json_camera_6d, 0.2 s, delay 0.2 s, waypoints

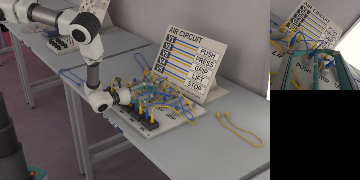R 88 -7 1740, 84 -21 49, 54 31 -79, 5, tips 0 -13 198, 7 4 198, 0 5 197. Base. Camera 902, -7 -88 -48
{"arm": {"position": [0.088, -0.007, 1.740], "rotation": [-0.010, -0.928, -0.372, 0.536, 0.309, -0.786], "gripper": 0.005, "thumb": [0.000, -0.013, 0.198], "index": [0.007, 0.004, 0.198], "middle": [0.000, 0.005, 0.197]}, "base": [0.000, 0.000, 0.000]}

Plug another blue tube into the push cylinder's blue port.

{"arm": {"position": [0.088, -0.009, 1.738], "rotation": [0.003, -0.938, -0.348, 0.534, 0.295, -0.792], "gripper": 0.033, "thumb": [0.000, 0.014, 0.187], "index": [-0.023, -0.014, 0.181], "middle": [0.024, -0.014, 0.181]}, "base": [0.000, 0.000, 0.000]}
